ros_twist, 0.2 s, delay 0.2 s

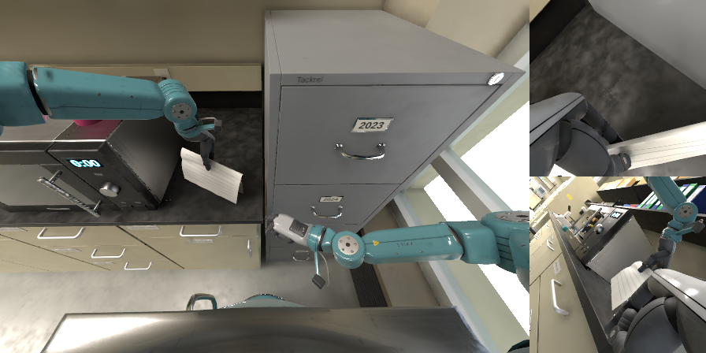R 329 -18 933, 30 48 -82, 44 69 57, 0, tips 21 44 81, 17 48 125, 6 43 75. L 499 167 1036, -41 0 -91, -91 0 41, 0, tips 12 -40 122, 17 -51 124, 6 -45 62. Camera 117 -1 1449, 63 -1 -78, -2 -100 0

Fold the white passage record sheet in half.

right_twist: {linear: {x: 0.000, y: 0.000, z: 0.000}, angular: {x: 0.00, y: 0.00, z: 0.00}}
right_gripper: {position: 0.000}
right_thumb: {thumb_x: 0.000, thumb_y: 0.000, thumb_z: 0.000}
right_index: {index_x: 0.000, index_y: 0.000, index_z: 0.000}
right_middle: {middle_x: 0.000, middle_y: 0.000, middle_z: 0.000}
left_twist: {linear: {x: -0.235, y: 0.009, z: 0.006}, angular: {x: 0.00, y: 0.49, z: -0.01}}
left_gripper: {position: 0.000}
left_thumb: {thumb_x: 0.000, thumb_y: 0.000, thumb_z: 0.000}
left_index: {index_x: 0.001, index_y: 0.008, index_z: -0.003}
left_middle: {middle_x: 0.000, middle_y: 0.000, middle_z: 0.000}
